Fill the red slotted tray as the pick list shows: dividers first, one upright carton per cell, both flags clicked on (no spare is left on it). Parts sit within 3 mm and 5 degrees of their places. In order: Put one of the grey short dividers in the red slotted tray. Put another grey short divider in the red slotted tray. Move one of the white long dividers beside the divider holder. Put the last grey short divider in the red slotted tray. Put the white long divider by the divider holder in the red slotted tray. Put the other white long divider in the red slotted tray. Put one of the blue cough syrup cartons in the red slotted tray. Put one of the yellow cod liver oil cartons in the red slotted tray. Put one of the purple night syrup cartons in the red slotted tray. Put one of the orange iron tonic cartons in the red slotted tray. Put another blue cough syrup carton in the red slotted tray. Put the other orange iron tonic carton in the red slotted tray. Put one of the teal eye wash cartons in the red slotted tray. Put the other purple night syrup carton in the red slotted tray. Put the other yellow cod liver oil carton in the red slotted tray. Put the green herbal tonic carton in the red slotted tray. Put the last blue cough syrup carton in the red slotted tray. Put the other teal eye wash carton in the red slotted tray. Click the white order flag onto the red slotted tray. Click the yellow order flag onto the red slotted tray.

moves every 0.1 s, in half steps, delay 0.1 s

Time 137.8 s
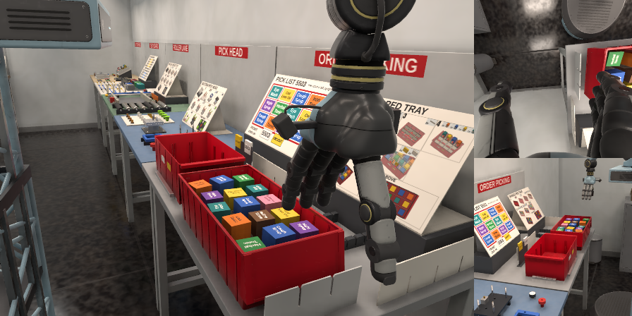C517 R534552354500600500472500596153t500408676i530590678m500590678r470590678e493375363

hold
B495500500
B484500500
B468500500
B454500500
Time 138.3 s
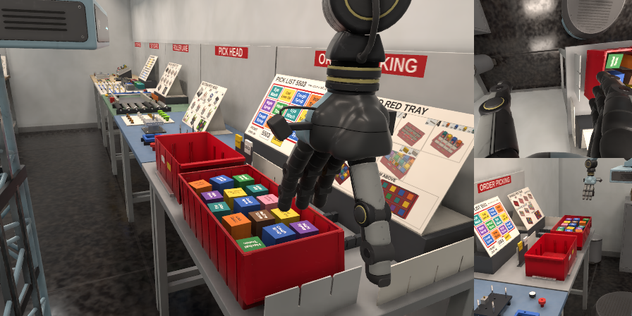C517 R531552353500600500472500596153t500408676i530590678m500590678r470590678e491375363

B444500500
B440500500
B441500500
B448500500
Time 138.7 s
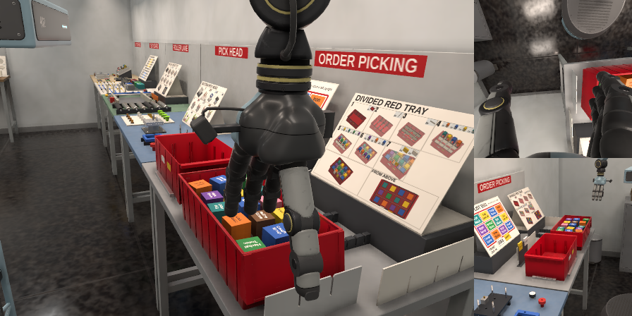C517 R509552347500600500472500596153t500408676i530590678m500590678r470590678e471375357

B460500499
B476500499
hold
hold
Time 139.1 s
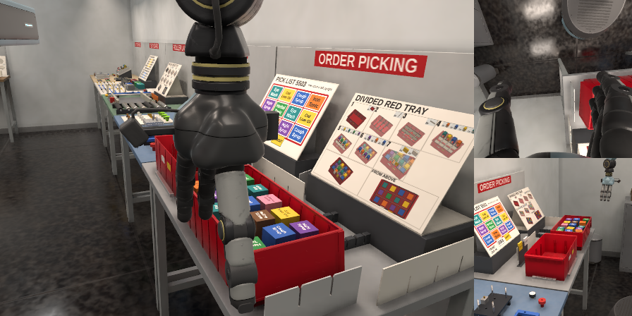C517 R495552343501600500472500596153t500408676i530590678m500590678r470590678e455375352

hold
hold
hold
hold
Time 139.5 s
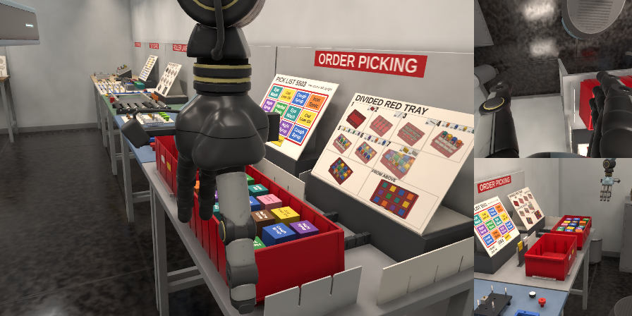C517 R495552343500600500472500596153t500408676i530590678m500590678r470590678e454375352

hold
hold
hold
R500498500e494500502
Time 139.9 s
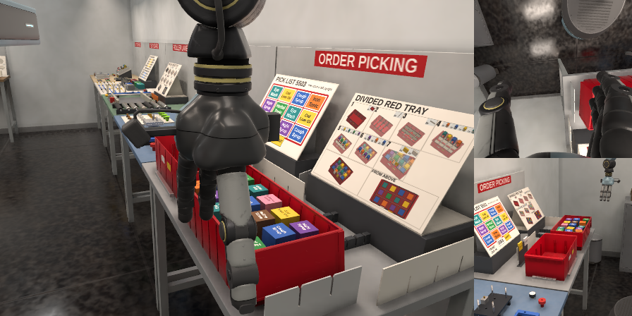C517 R496552343500600500472500596153t500408676i530590678m500590678r470590678e454375352

Re490502503
hold
Re488504501
Re484506502
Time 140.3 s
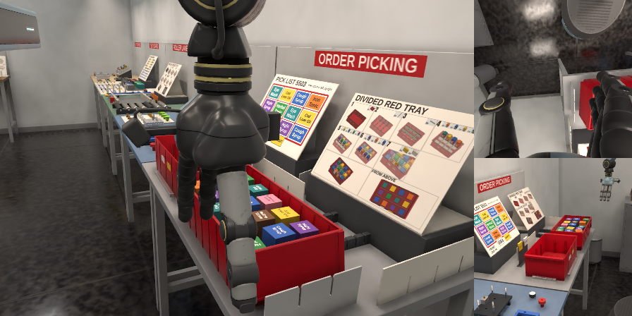C517 R496552343500600500472500596153t500408676i530590678m500590678r470590678e453376353

Re480508503
Re478506504
Re478510504
Re475510507
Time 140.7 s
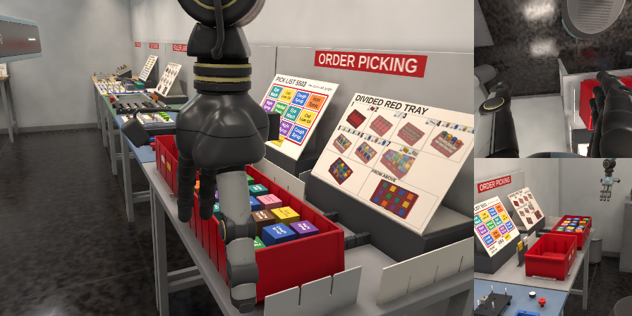C517 R496552343500600500472500596153t500408676i530590678m500590678r470590678e450377353

R500498500e473512507
Re473514507
Re471514508
Re471516508
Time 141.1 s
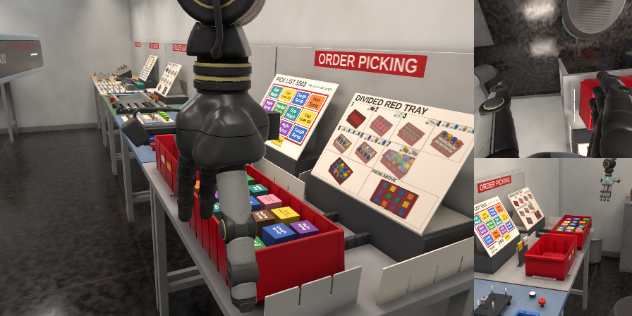C517 R496552343500600500472500596153t500408676i530590678m500590678r470590678e445379355

Re469518508
Re469518508
Re470520510
Re470520510
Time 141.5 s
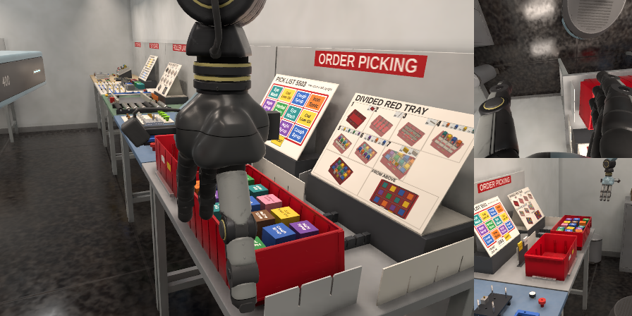C517 R496552343500600500472500596153t500408676i530590678m500590678r470590678e439383357

Re470522510
Re470522512
Re470522512
Re472524512
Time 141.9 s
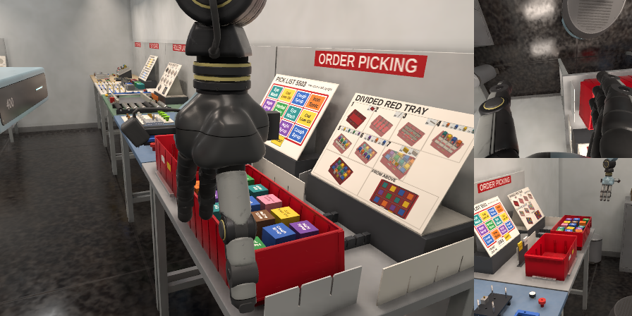C517 R496552343500600500472500596153t500408676i530590678m500590678r470590678e433387359

Re472524512
Re473524514
Re473526514
Re473526515
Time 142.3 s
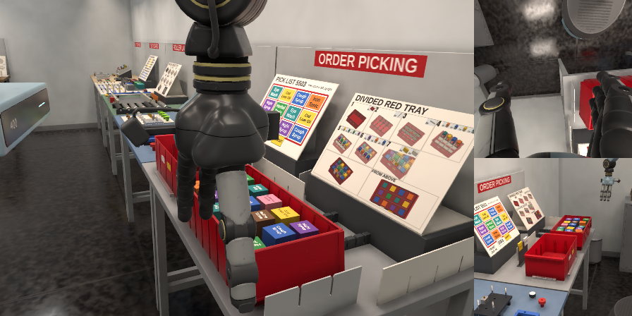C517 R495552343500600500472500596153t500408676i530590678m500590678r470590678e427391362

Re473528515
Re473528515
R500502500e475528515
Re479526514
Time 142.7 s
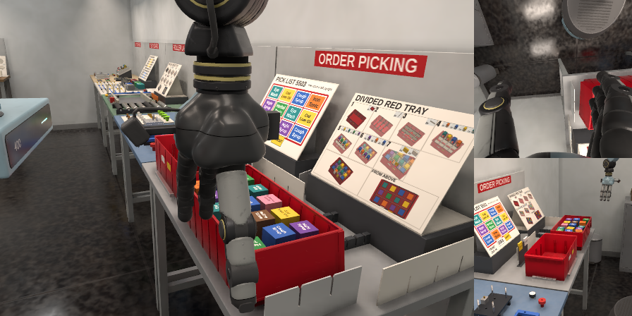C517 R496552343500600500472500596153t500408676i530590678m500590678r470590678e420398366

Re482522511
Re486518508
Re487516507
Re489514507
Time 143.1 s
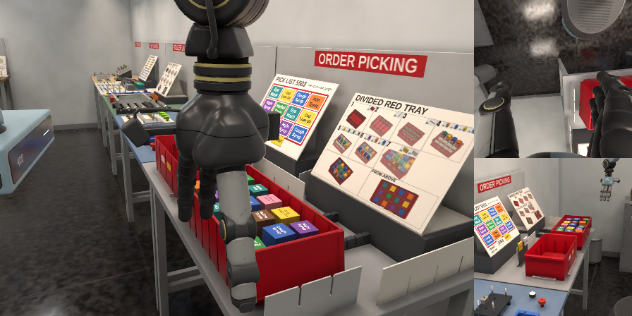C517 R496552343500600500472500596153t500408676i530590678m500590678r470590678e417402368

Re491512506
hold
Re497508503
hold
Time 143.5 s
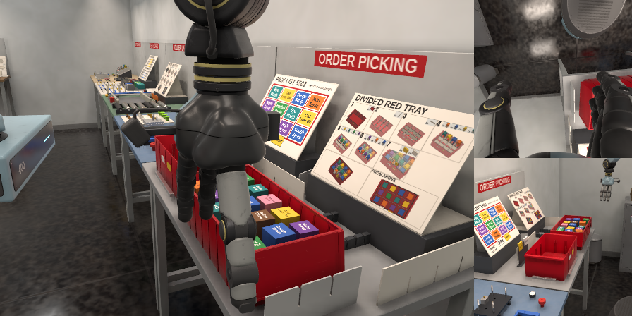C517 R496552343500600500472500596153t500408676i530590678m500590678r470590678e415403369

hold
hold
hold
R505484505t500501500i500499500m500499500r500499500
R513470511502498501500t500505500i500495500m500495500r500495500
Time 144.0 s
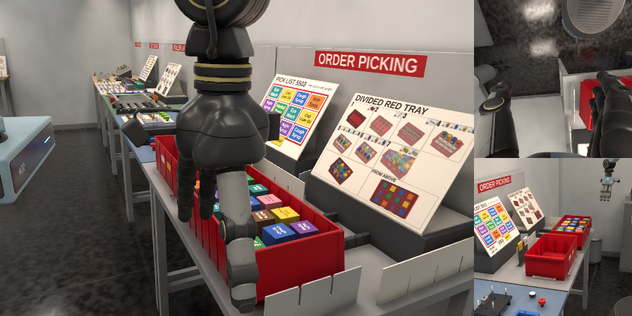C517 R496552343500600500472500596153t500408676i530590678m500590678r470590678e415404369

R525468524
R535484536504496501500t500505500i500495500m500495500r500495500
R543494544504496501500t500506500i500494500m500494500r500494500
R545500544505496503500t500509500i500492500m500492500r500492500
